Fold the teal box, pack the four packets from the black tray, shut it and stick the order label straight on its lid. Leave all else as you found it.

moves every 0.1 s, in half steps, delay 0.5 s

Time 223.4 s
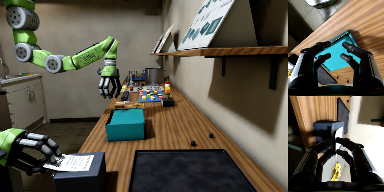C512 R436563366591542507542409503000t518495645i518506646m482506646r482495645e320524410 L457547485499599485560513579026t518522645i518480645m482480645r482520645e384507506

R539488610 L560494508520558471500t500495500i500505500m500504500r500495500
R546496622 L538494506514538479500t500495500m500504500r500495500
R544496623500500497500 Lt500495500i500505500m500504500r500495500
R543498624 Lt500495500i500505500m500504500r500495500
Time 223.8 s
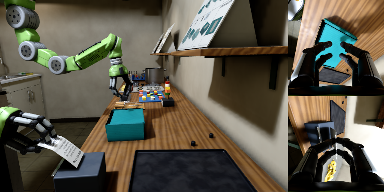C512 R434547369590544506544410503000t518495645i518506646m482506646r482495645e316520414 L474545487518598498590484540016t518516646i518484646m482484646r482516646e391509502

R541498626500500497500 L497498500t500495500i500505500m500504500r500495500
R544494626 Lt500496500i500505500m500504500r500496500e502512499
R546494625 Lm500504500r500497500
R546496622 Lt500497499i500505498m500504499r500495498
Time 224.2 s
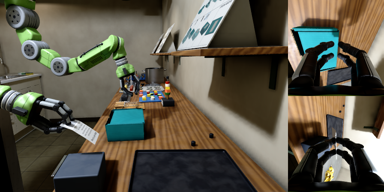C512 R442544389589544506544410503000t518495645i518506646m482506646r482495645e314519417 L484545488532595500595468507007t518511646i518488646m482488646r482511647e392510502

R543498622500500497500 Lt500489495i500515493m500514494r500485493
R543502622 Lt500481490i500526485m500524486r500474485
R542504620 Lt500477486i500532479m500531480r500469479
R542498623502500499500
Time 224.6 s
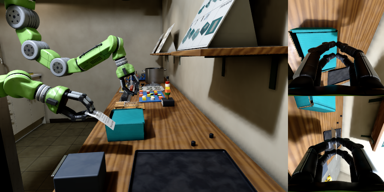C512 R451544415590543505543410503000t518495645i518506646m482506646r482495645e317518419 L484545489534594500594466506000t518506647i518492647m482492647r482506647e392511502

R538494615 Lr500470480
R524494575500500500500
R507498528
hold
